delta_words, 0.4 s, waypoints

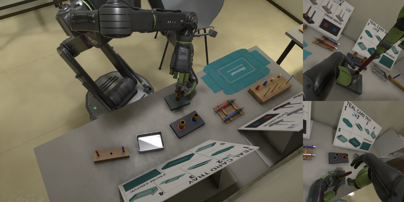R 144 722 581, 0 100 0, -11 0 -99, 39, tips 15 20 125, 24 75 126, 6 74 126, -10 40 66, -21 40 59. L 156 838 591, -55 38 -74, -80 0 60, 11, tips 15 -28 124, 15 -65 125, 7 -44 74, -10 -40 66, -21 -39 59. Base. Camera 1640, 2 84 54, 100 -3 0

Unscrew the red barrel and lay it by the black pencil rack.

R down 22 close 9t500505499i500494499m500494499r500500499l500500499 L left 4 up 3 near 5 tipnear 4 tipleft 2 open 1t500500500i500500500m500500500r500500500l500500500 B500500500
